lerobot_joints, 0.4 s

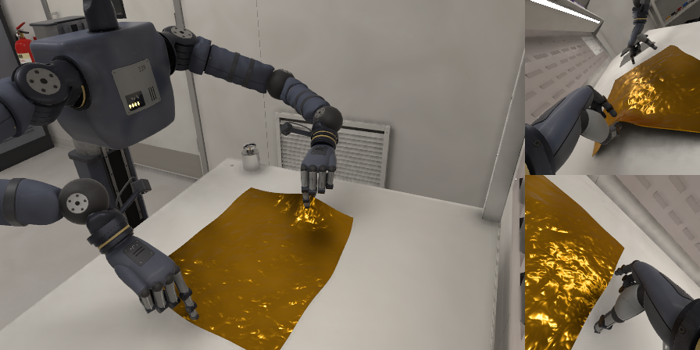R joints 38 81 -53 121 -131 52 -132, 477 -358 879, 1 0 -100, 100 3 1, 72, tips 15 -12 123, 15 105 124, 6 44 74, -9 40 66, -21 38 60. L joints 61 32 -70 80 115 -40 -57, 587 0 895, 10 -45 -89, -20 87 -46, 5, tips 16 -30 123, 16 -58 123, 6 -43 73, -10 -40 65, -22 -40 58. Torso joints 670. Camera 884 -657 1381, -46 74 -49, 87 49 -8
{"right_j1.pos": 37.7, "right_j2.pos": 81.5, "right_j3.pos": -52.9, "right_j4.pos": 121.0, "right_j5.pos": -131.0, "right_j6.pos": 52.5, "right_j7.pos": -132.1, "right_grip.pos": 75, "right_thumb_x.pos": 15.1, "right_thumb_y.pos": -12.3, "right_thumb_z.pos": 123.0, "right_index_x.pos": 15.0, "right_index_y.pos": 105.4, "right_index_z.pos": 123.7, "right_middle_x.pos": 6.2, "right_middle_y.pos": 43.5, "right_middle_z.pos": 74.5, "right_ring_x.pos": -9.5, "right_ring_y.pos": 40.2, "right_ring_z.pos": 65.8, "right_little_x.pos": -20.9, "right_little_y.pos": 38.5, "right_little_z.pos": 60.3, "left_j1.pos": 60.7, "left_j2.pos": 31.9, "left_j3.pos": -70.1, "left_j4.pos": 80.1, "left_j5.pos": 114.8, "left_j6.pos": -40.5, "left_j7.pos": -57.4, "left_grip.pos": 5, "left_thumb_x.pos": 15.8, "left_thumb_y.pos": -30.5, "left_thumb_z.pos": 122.9, "left_index_x.pos": 16.5, "left_index_y.pos": -58.1, "left_index_z.pos": 123.5, "left_middle_x.pos": 6.4, "left_middle_y.pos": -43.3, "left_middle_z.pos": 73.1, "left_ring_x.pos": -9.9, "left_ring_y.pos": -40.5, "left_ring_z.pos": 64.9, "left_little_x.pos": -21.5, "left_little_y.pos": -39.5, "left_little_z.pos": 58.2, "t1.pos": 670.0}

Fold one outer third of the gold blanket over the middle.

{"right_j1.pos": 37.7, "right_j2.pos": 81.5, "right_j3.pos": -52.9, "right_j4.pos": 121.0, "right_j5.pos": -131.0, "right_j6.pos": 52.5, "right_j7.pos": -132.1, "right_grip.pos": 75, "right_thumb_x.pos": 14.9, "right_thumb_y.pos": -12.0, "right_thumb_z.pos": 123.1, "right_index_x.pos": 14.9, "right_index_y.pos": 105.7, "right_index_z.pos": 124.2, "right_middle_x.pos": 6.3, "right_middle_y.pos": 43.4, "right_middle_z.pos": 75.0, "right_ring_x.pos": -9.5, "right_ring_y.pos": 40.2, "right_ring_z.pos": 65.7, "right_little_x.pos": -20.5, "right_little_y.pos": 38.3, "right_little_z.pos": 60.9, "left_j1.pos": 60.4, "left_j2.pos": 31.1, "left_j3.pos": -69.1, "left_j4.pos": 77.7, "left_j5.pos": 115.6, "left_j6.pos": -41.8, "left_j7.pos": -59.4, "left_grip.pos": 1, "left_thumb_x.pos": 15.0, "left_thumb_y.pos": -35.6, "left_thumb_z.pos": 124.2, "left_index_x.pos": 16.2, "left_index_y.pos": -56.2, "left_index_z.pos": 125.3, "left_middle_x.pos": 6.4, "left_middle_y.pos": -43.7, "left_middle_z.pos": 74.3, "left_ring_x.pos": -10.0, "left_ring_y.pos": -40.6, "left_ring_z.pos": 66.5, "left_little_x.pos": -21.4, "left_little_y.pos": -38.5, "left_little_z.pos": 60.0, "t1.pos": 670.0}
